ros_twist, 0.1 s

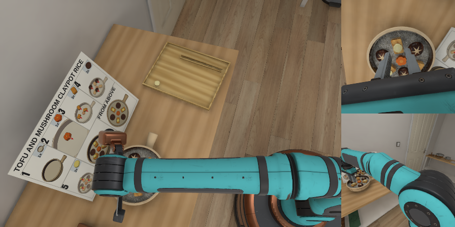R 724 143 118, 1 -1 -100, 91 42 0, 31. Camera 528 192 898, 17 -37 -91, -97 -25 -8

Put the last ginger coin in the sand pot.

twist: {linear: {x: 0.017, y: -0.110, z: 0.000}, angular: {x: 0.00, y: 0.00, z: -0.18}}
gripper: {position: 0.031}
